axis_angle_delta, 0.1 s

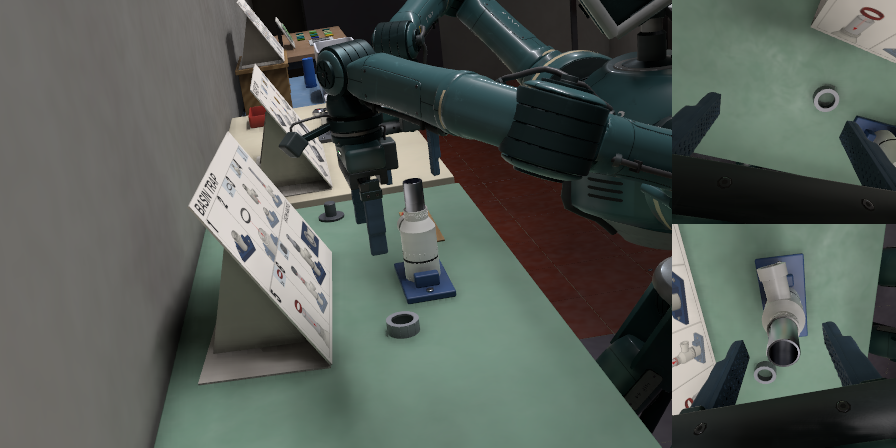R 351 -168 191, 0 0 -100, -100 -6 0, 68. L 462 93 206, 0 0 -100, 0 -100 0, 110. Base. Camera 580 1056 569, -7 -94 -34, -98 13 -15

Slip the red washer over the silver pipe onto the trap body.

right position: -0.7 -4.4 0.0; rotation: 0.00 0.00 1.00 5.0
left position: 0.0 -0.1 0.0
base: 0.0 0.0 0.0
